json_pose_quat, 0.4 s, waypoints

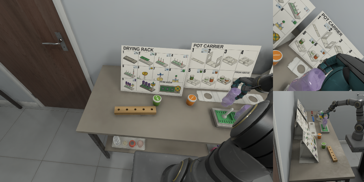R 420 -258 231, 0 0 -100, 99 -10 0, 41, tips 14 11 104, 18 65 105, 4 64 106. Base. Head 5 50. Camera 16 165 679, 64 6 -77, 9 -100 0
{"arm": {"position": [0.420, -0.258, 0.231], "rotation": [0.000, -0.742, -0.670, 0.000], "gripper": 0.041, "thumb": [0.014, 0.011, 0.104], "index": [0.018, 0.065, 0.105], "middle": [0.004, 0.064, 0.106]}, "base": [0.000, 0.000, 0.000], "head": [0.087, 0.873]}

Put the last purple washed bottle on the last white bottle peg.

{"arm": {"position": [0.407, -0.304, 0.224], "rotation": [0.000, -0.749, -0.663, -0.001], "gripper": 0.026, "thumb": [0.015, 0.026, 0.102], "index": [0.018, 0.056, 0.104], "middle": [0.004, 0.058, 0.104]}, "head": [0.087, 0.874]}
